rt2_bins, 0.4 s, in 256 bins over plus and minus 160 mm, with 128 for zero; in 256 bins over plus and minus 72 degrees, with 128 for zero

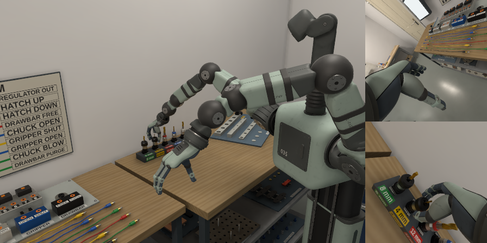R 408 -689 947, -1 1 -100, 52 -85 -1, 41, tips 13 12 105, 20 66 105, 6 66 106, -8 34 56. L 570 72 1155, 0 0 -100, -100 0 0, 81, tips 13 10 103, 18 -89 104, 3 -89 105, -11 -90 102. Base. Camera 799 722 1579, -34 -87 -35, -93 37 -3

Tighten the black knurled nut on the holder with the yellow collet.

0 128 130 128 128 127 205 138 128 130 128 128 125 128 128 125 127 128 128 128 128 128 128 128 128 128 0 128 128 128 128 128 128 128 128 128 128 128 128 128 128 128
